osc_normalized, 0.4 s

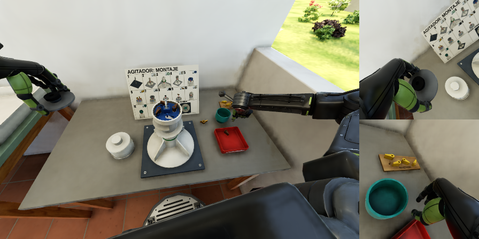R 453 -446 56, 0 0 -100, 45 -89 0, 10, tips 15 29 124, 15 64 126, 7 44 74, -10 40 66, -22 39 60. L 435 256 360, 0 -1 -100, -98 17 0, 80, tips 15 -2 124, 20 -98 126, 4 -96 125, -12 -94 121, -28 -95 107. Camera 96 -20 581, 62 -16 -77, -25 -97 0

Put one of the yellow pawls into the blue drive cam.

[0.443, -0.364, 0.015, 0.003, 0.009, 0.382, 0.79, 0.000, 0.000, 0.000, 0.000, 0.000, 0.000, 0.000, 0.000, 0.000, 0.000, 0.000, 0.000, 0.000, 0.000, 0.000, 0.001, -0.003, 0.000, 0.000, 0.000, 0.000, -0.36, 0.000, 0.000, 0.000, 0.000, 0.000, 0.000, 0.000, 0.000, 0.000, 0.000, 0.000, 0.000, 0.000, 0.000, 0.000]
